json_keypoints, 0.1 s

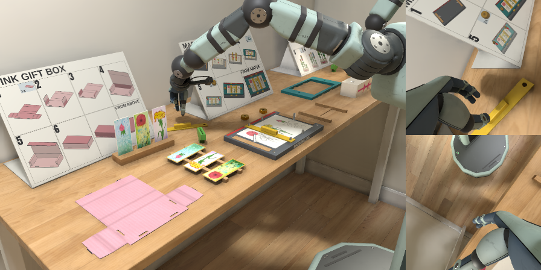R 339 -273 121, 0 -93 -37, 0 37 -93, 81, tips 12 -10 103, 20 89 104, 5 90 105, -8 34 55. L 511 546 70, 0 0 -100, -99 17 0, 30, tips 13 -18 104, 20 -60 105, 5 -60 105, -8 -34 55. Base. Camera -576 1011 531, 81 -41 -43, -45 -89 0
{"right": {"points": [339.7, -161.3, 166.0, 339.2, -291.4, 167.8, 339.2, -253.8, 74.5], "thumb": [12.2, -10.5, 103.2], "index": [19.8, 89.4, 104.2], "middle": [5.3, 89.5, 105.4], "ring": [-8.3, 33.6, 55.5]}, "left": {"points": [511.1, 546.2, 189.8, 486.6, 550.0, 69.8, 535.5, 541.6, 69.8], "thumb": [12.7, -18.1, 104.5], "index": [20.2, -60.2, 105.1], "middle": [5.1, -60.4, 105.2], "ring": [-8.3, -33.7, 55.2]}, "base": [0.0, 0.0, 0.000]}

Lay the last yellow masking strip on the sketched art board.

{"right": {"points": [339.8, -161.4, 166.0, 339.4, -291.4, 167.5, 339.3, -253.9, 74.7], "thumb": [12.3, -10.5, 103.4], "index": [19.8, 89.6, 104.1], "middle": [5.2, 89.3, 105.3], "ring": [-8.3, 33.5, 55.9]}, "left": {"points": [510.4, 545.7, 188.5, 484.8, 550.0, 68.5, 536.0, 541.1, 68.5], "thumb": [12.7, -16.1, 104.5], "index": [20.2, -62.2, 105.1], "middle": [5.1, -62.4, 105.2], "ring": [-8.3, -33.7, 55.3]}, "base": [-0.1, 0.1, 0.000]}
